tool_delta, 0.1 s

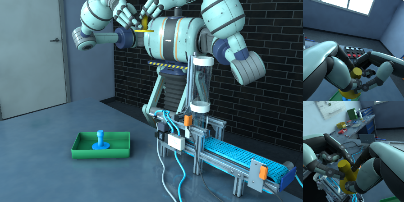R -31 26 928, 75 62 -25, -31 0 -95, 16, tips 15 25 125, 15 69 125, 7 43 71, -10 40 63. L -21 -4 925, -64 64 42, 56 1 83, 10, tips 16 -29 124, 16 -61 125, 7 -45 62, -10 -43 56. Camera 467, 1 30 96, 100 -2 0

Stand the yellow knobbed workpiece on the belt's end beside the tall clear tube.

R492499472500500500510t500492500i500508500m500500502r500500502 L498498495500500500490t500489498i502511497m500500500r500500500
